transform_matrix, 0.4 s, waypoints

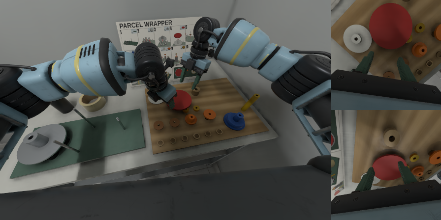R 604 -145 91, -16 19 -97, -75 -66 0, 61. L 503 -32 86, 19 -22 -96, -76 -65 0, 60. Base. Head -5 54. Camera 206 -6 441, 58 -5 -81, -8 -100 0
right matrix: 0.636 -0.754 -0.165 0.604 -0.730 -0.657 0.187 -0.145 -0.249 0.002 -0.968 0.091; gripper: 0.061
left matrix: 0.624 -0.758 0.188 0.503 -0.725 -0.652 -0.221 -0.032 0.291 0.002 -0.957 0.086; gripper: 0.060
base: 0.000 0.000 0.000
head: -0.080 0.949

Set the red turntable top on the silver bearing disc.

right matrix: 0.637 -0.754 -0.162 0.611 -0.731 -0.657 0.186 -0.155 -0.246 0.000 -0.969 0.051
left matrix: 0.623 -0.758 0.192 0.510 -0.724 -0.652 -0.224 -0.041 0.295 0.001 -0.955 0.049
